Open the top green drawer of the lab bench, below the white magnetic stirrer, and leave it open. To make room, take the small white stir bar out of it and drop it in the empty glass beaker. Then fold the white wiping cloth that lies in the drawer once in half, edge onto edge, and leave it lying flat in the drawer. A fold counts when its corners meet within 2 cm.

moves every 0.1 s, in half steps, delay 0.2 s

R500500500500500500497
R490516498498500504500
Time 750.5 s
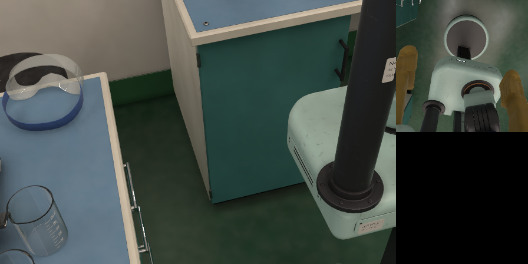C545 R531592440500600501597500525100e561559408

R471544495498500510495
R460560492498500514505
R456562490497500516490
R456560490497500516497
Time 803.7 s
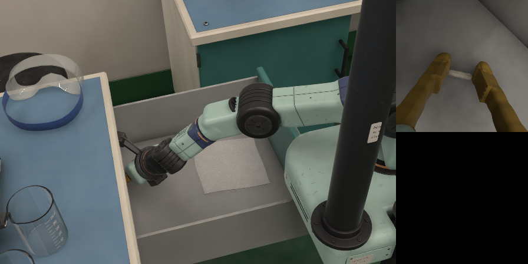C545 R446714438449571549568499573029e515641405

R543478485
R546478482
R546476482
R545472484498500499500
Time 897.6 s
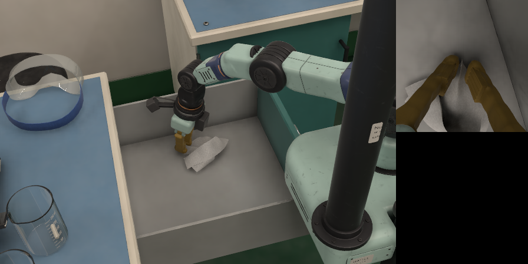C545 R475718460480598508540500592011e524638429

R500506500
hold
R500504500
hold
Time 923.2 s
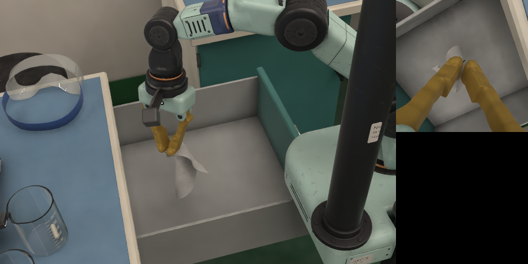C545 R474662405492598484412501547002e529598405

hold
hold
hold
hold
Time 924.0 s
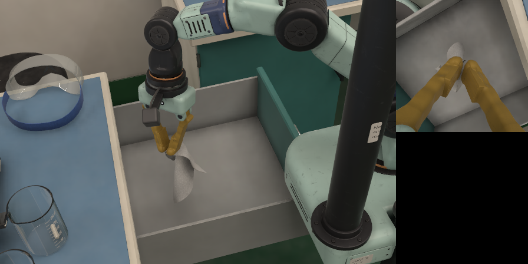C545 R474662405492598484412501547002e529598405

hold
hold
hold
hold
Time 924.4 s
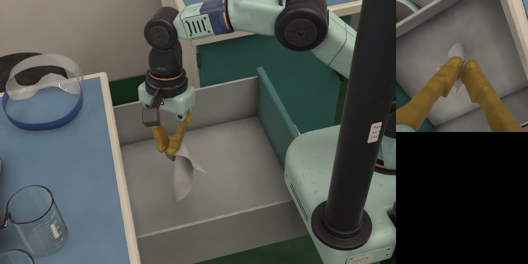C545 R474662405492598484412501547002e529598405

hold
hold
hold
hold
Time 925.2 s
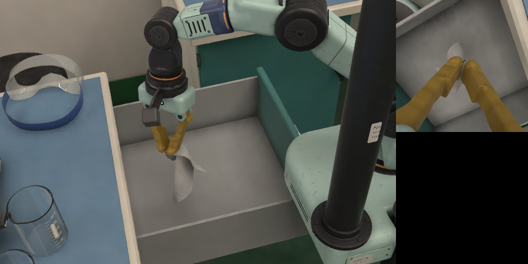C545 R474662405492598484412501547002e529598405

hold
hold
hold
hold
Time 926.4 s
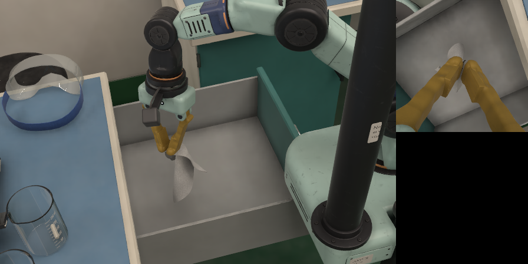C545 R474662405492598484412501547002e529598405

hold
hold
hold
hold
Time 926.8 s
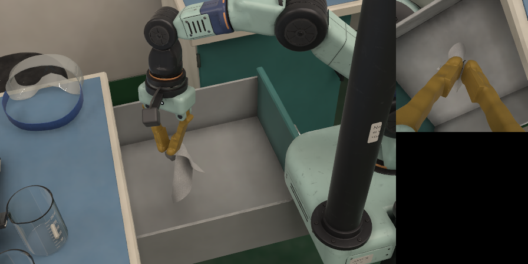C545 R474662405492598484412501547002e529598405

hold
hold
hold
hold
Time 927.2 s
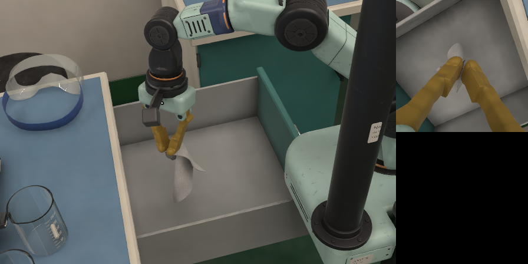C545 R474662405492598484412501547002e529598405

hold
hold
hold
hold
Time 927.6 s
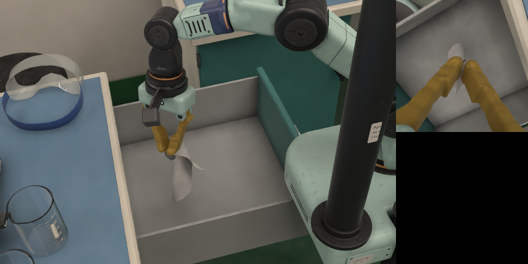C545 R474662405492598484412501547002e529598405

hold
hold
hold
R502502501
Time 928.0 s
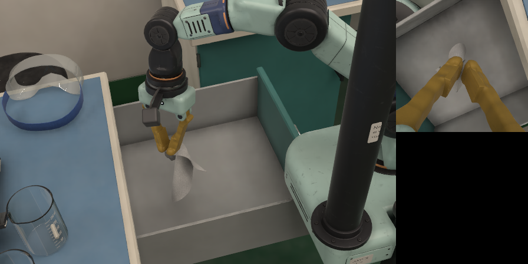C545 R474662405492598484412501547002e529598405

R501506503
R501508503499500502500
R501510503
R501510503
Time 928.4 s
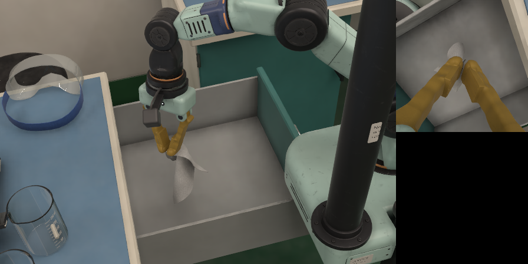C545 R474663406492598483412500547002e529598405

R501512503
R502512501
R502512501499498502500
R503510504
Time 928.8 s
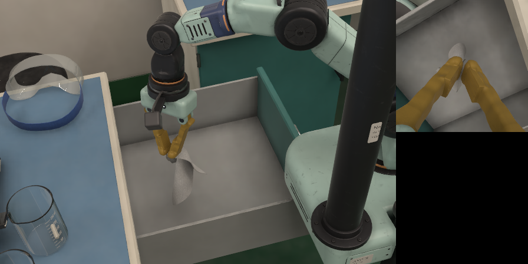C545 R475666406491598483412500547002e529598406

R503510504499500502500
R501512503
R501512503
R501512503
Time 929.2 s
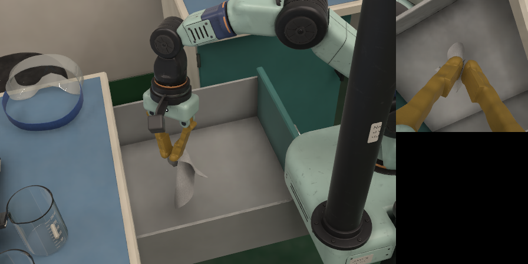C545 R475668407490598482411499546002e530598406

R501510503499500502500
R501510503
R503510504
R503510504
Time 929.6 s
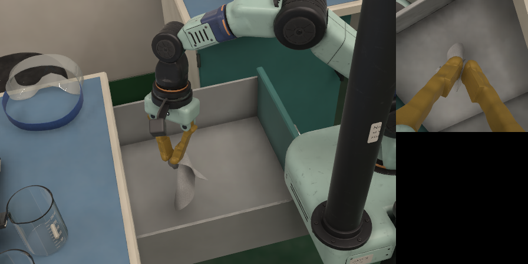C545 R475670407490598482411499546002e529599406

R505510504497500501500
R504510506
R503508508
R505508509
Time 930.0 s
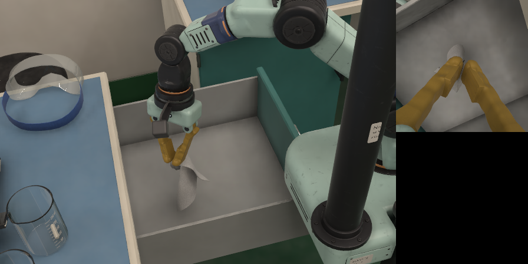C545 R476673408489598481411499546002e529599407

R506510507
R506508507499500502500
R505506509
R506506510
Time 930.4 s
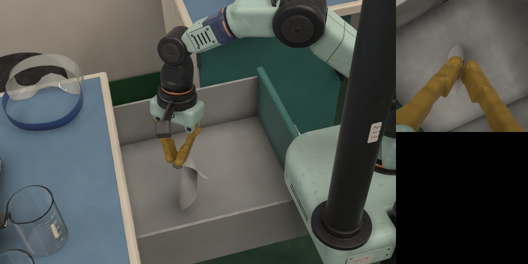C545 R477675410489597481411499546002e529599408

R506506510498500499500
R505504509
R505504509499500502500
R506506510
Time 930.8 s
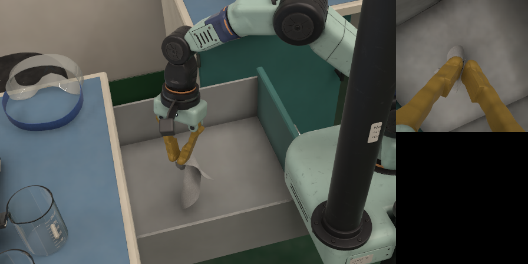C545 R478676412489597479411499546002e530599409

R506504510
R505504509498500499500
R506504507
R506506507
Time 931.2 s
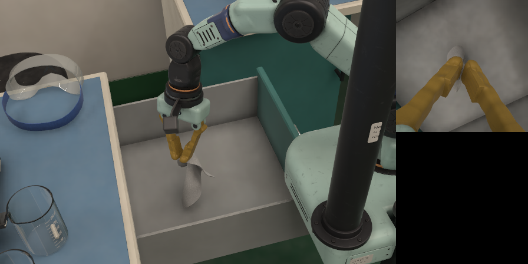C545 R479677414488597479411499546002e530599411

R506506510499500502500
R506508510
R505506509499500502500
R505506509
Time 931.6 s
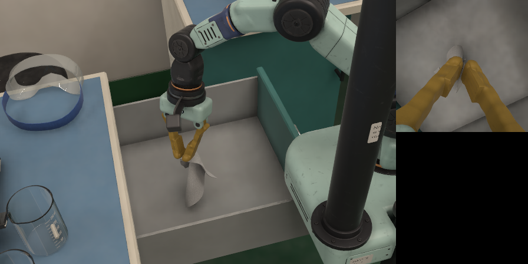C545 R480678415487597478411499546002e530599412

R506506510
R506506510498500499500
R504506511
R504506511499500502500
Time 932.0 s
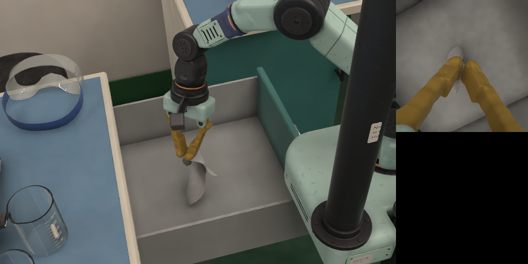C545 R481680417487597477411499546002e531599413

R505506509499500502500
R506506510
R506506512
R504506511499500502500
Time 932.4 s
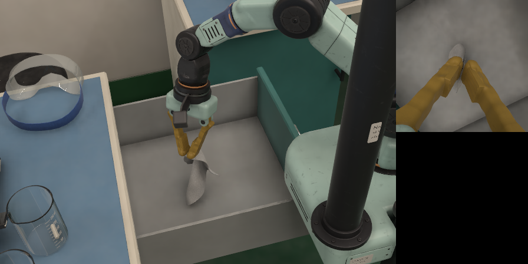C545 R482681419487596476411499546002e531600414

R505508509
R505508509
R505506509498500499500
R505506509
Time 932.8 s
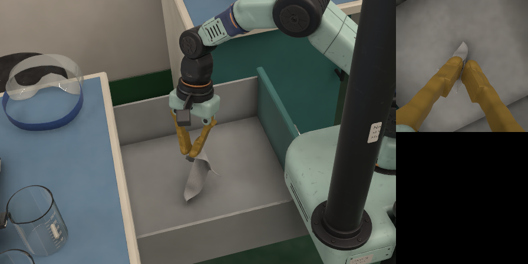C545 R483682421486596475411499546002e531600416

R506506510
R506504510499500502500
R506504507
R506504507
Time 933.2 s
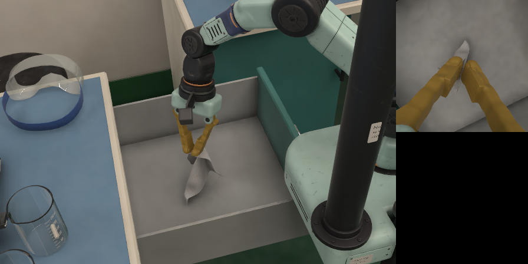C545 R484684423486596475411499546002e531601417

R505506509
R505506509497500501500
R505506509
R505506509
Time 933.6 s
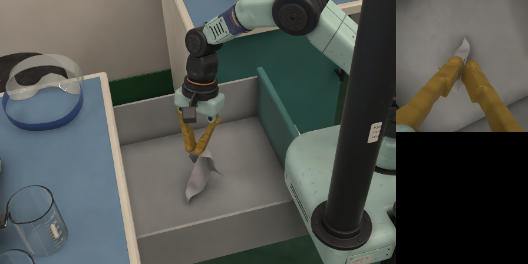C545 R485685425485595474411499546002e531601419

R505506509
R505506509
R505506509
R505506509499500502500
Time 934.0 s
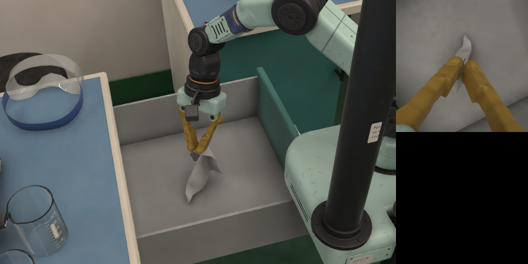C545 R485686427485595473411499546002e531602420

R505506509
R506508507
R506508507498500499500
R506508507
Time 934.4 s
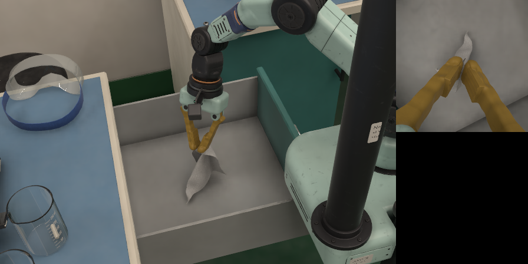C545 R486688429484595472411498546002e532603421

R505508509
R505508509499500502500
R505508509
R506508507
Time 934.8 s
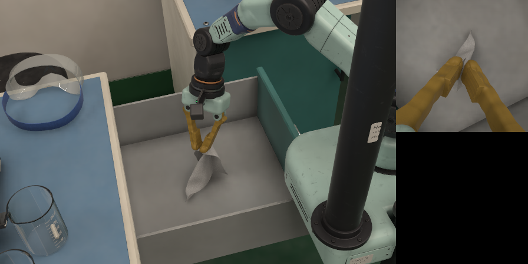C545 R487689430484595471411499546002e532604423

R504506506
R504506506
R503508508
R503508508499500502500
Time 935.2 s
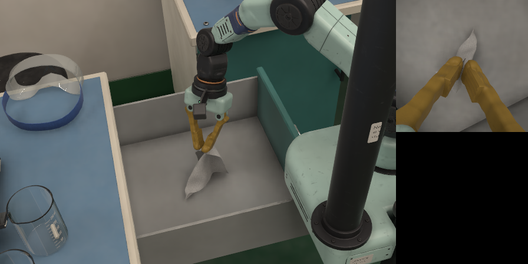C545 R488691432484594471411499546002e532605424

R504508506
R506508507
R506508507498500499500
R505506509
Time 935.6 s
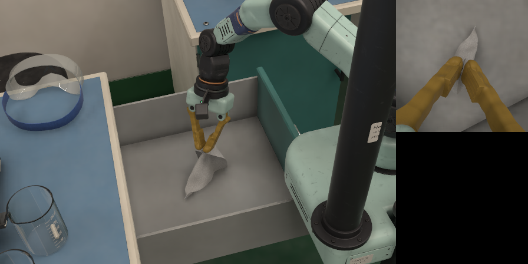C545 R489693433483594470411498546002e532606426

R505506509
R506508507
R506510507499500502500
R503510508
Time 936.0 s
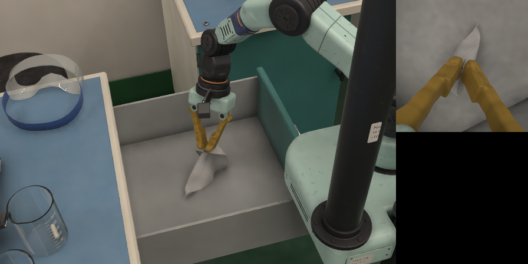C545 R490694435483594470411499546002e532607427

R505508509
R505508509
R505508509
R503508508497500501500
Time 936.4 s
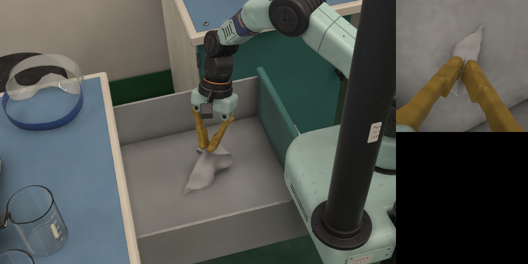C545 R491696437483594469411499546002e532609428

R503508508
R503510508
R503510508
R503508508
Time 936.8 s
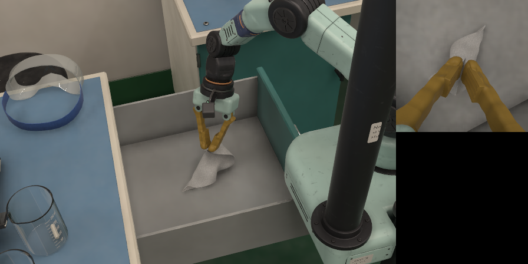C545 R491698438482593468411499546002e532611430

R506508507
R506508507
R506508507499500502500
R503508508
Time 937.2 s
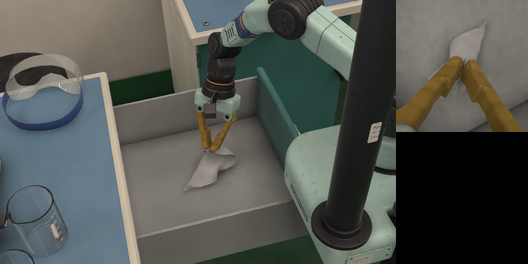C545 R492700440482593468411499546002e532612431

R503508508
R506508507498500499500
R506506507
R505506509
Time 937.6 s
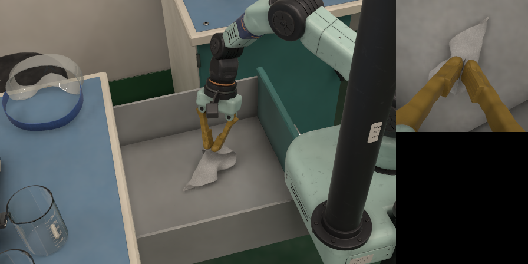C545 R493702442482593467411499546002e532614433

R505508509
R506510507
R504508506499500502500
R504508506
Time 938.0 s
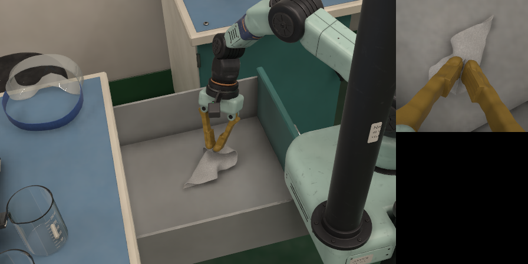C545 R494703443482592466411499546002e533616434

R503508508
R503508508
R504508506
R504508506
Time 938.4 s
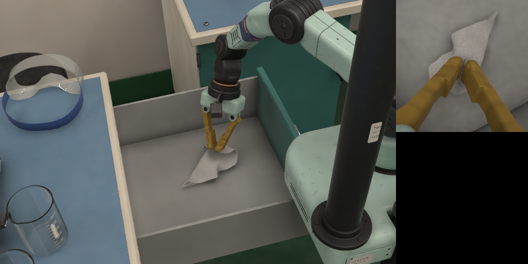C545 R494705445481592466411499546002e533618436

R504508506499500502500
R504508506
R504508506
R504508506
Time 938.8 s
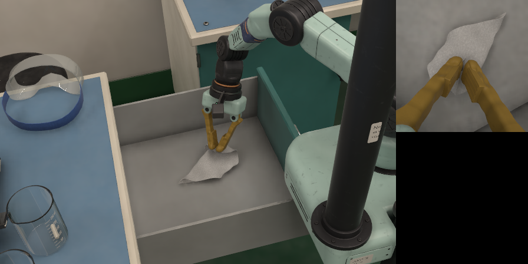C545 R495707446480592466411498546002e533619437

R504508506498500499500
R506508507
R506508507
R504508506
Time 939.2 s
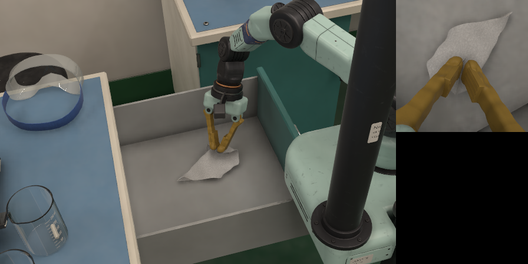C545 R496709447481592465411499546002e534621438

R504508506497500501500
R506510507495500502500
R505510509
R499500502497500501500
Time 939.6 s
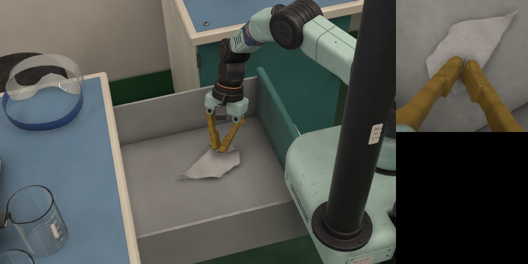C545 R496710448481593468411498546002e534622438

R500498500496500500500
hold
hold
R500500500497500501500
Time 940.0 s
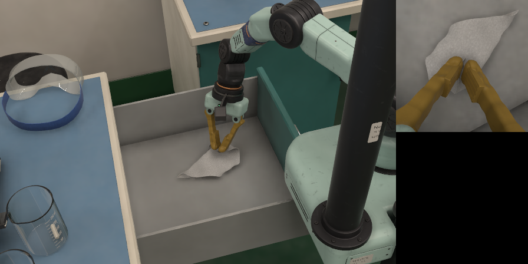C545 R497710449481593469411498546002e533621438

hold
hold
hold
hold
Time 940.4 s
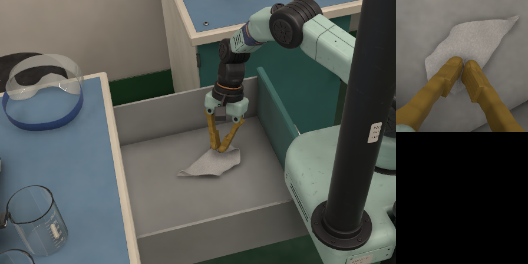C545 R496710449481593469411498546002e534622438

hold
hold
hold
R502500496496502500500
R504498491494504499500
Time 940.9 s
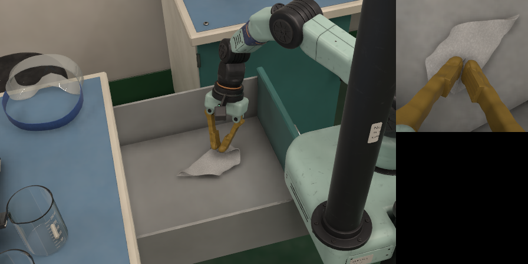C545 R496710449481593469411498546002e534622438

R505498489495504497500
R503500488499504497500
R503502488504506495500
R502502490506506496500
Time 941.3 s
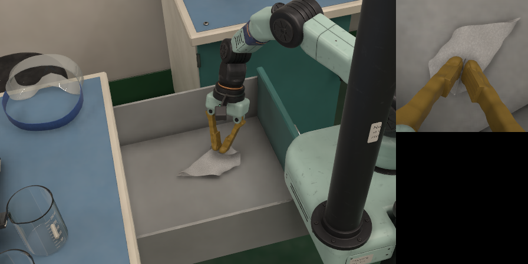C545 R497710447481592466412500548002e534621438

hold
hold
hold
R501500498
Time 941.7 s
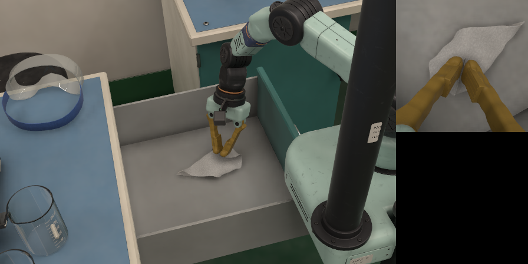C545 R498710445482594470414500551002e533619436

hold
hold
hold
hold
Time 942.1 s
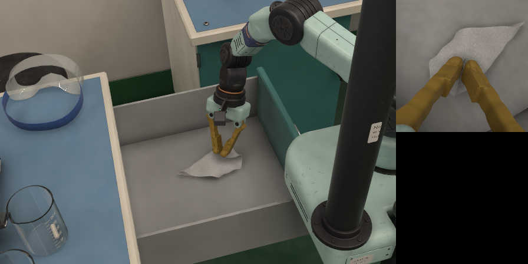C545 R498710445482594470414500551002e533619436

hold
hold
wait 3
R499502497505504498500
R500506496509508495500
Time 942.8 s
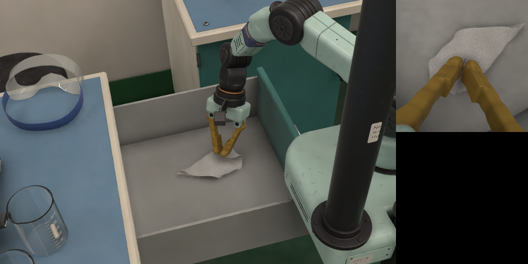C545 R498710445482594470414500551002e533619436

R501508494510510494500
R502508492510510494500
R500508491510510494500
R501510489507510494500
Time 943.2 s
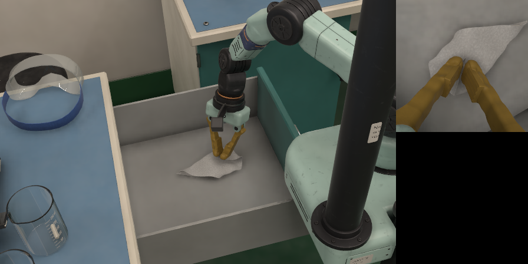C545 R498711444484596476417500555002e532617434

R502510490507510494500
R503510488510510494500
R502512486511510492500
R501512485509510491500
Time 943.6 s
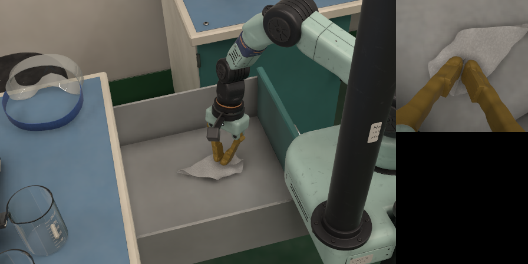C545 R498713442487598483421500561002e530616432

R502512486508512493500
R502510486508512493514
R500506491
hold
